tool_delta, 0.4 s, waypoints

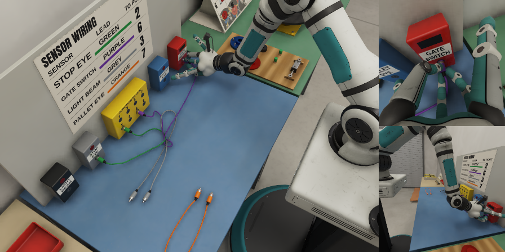R -11 909 956, -73 44 51, 53 85 2, 10, tips 0 -9 145, 100 -33 140, 10 12 146, -9 12 146, -100 -32 140. Base. Camera 958, -1 82 58, 100 1 0

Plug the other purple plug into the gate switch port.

R502495507500500500490t500519487i500500500m488484488r511486489l508502503 B500500500
